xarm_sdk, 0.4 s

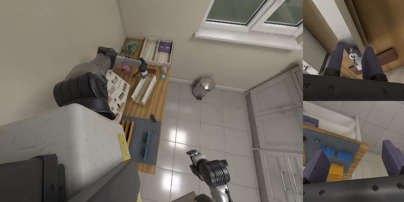R 357 -130 1190, 0 0 -100, 0 -100 0, 94. L 306 643 955, 0 0 -100, -22 98 0, 35. Base. Head 70 69. Camera 179 52 1806, 12 34 -93, 94 -34 0
right.set_servo_cartesian([357.0, -130.2, 1190.3, -180.0, 0.0, 0.0])
right.set_gripper_position(850)
left.set_servo_cartesian([305.7, 642.7, 954.8, 179.8, -0.1, -167.3])
left.set_gripper_position(312)
base.move(0.0, 0.0, 0.0)
head.move(70.1, 68.8)

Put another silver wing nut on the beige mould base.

right.set_servo_cartesian([356.9, -130.1, 1190.3, -180.0, 0.0, 0.0])
left.set_servo_cartesian([303.3, 627.2, 994.1, 179.7, 0.0, -168.7])
left.set_gripper_position(457)
base.move(0.0, -0.1, 0.0)
